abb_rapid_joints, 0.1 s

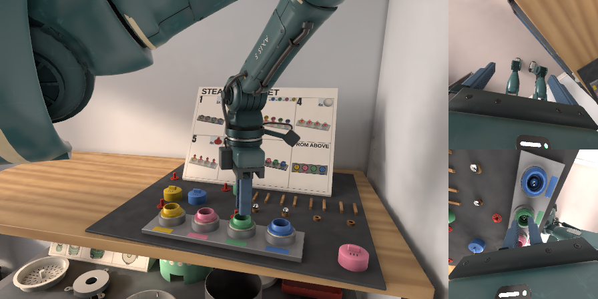R joints 25 121 -59 125 -80 51 -73, 234 -484 894, 0 1 -100, -99 13 0, 20. L joints 98 37 -79 111 -78 103 -105, 398 124 1057, 0 0 -100, 0 -100 0, 110. Torso joints 379. Base. Camera -245 -308 1141, 93 -27 -26, -28 -96 -1
T_ROB_R: MoveAbsJ [25.5,120.7,-59.2,124.5,-80.1,50.7,-73.3], vmax, fine, tool0;
T_ROB_R: g_MoveTo 19.7;
T_ROB_L: MoveAbsJ [98.1,37.3,-78.7,110.7,-78.0,102.7,-104.6], vmax, fine, tool0;
T_ROB_L: g_MoveTo 110.0;
Set_torso [379.5];
Set_base [0.0,0.0,0.0];

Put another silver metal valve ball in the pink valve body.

T_ROB_R: MoveAbsJ [26.3,119.4,-57.7,118.0,-75.8,54.3,-79.8], vmax, fine, tool0;
T_ROB_L: MoveAbsJ [98.1,37.1,-78.7,110.6,-78.0,102.7,-104.5], vmax, fine, tool0;
Set_base [-0.1,0.0,0.0];
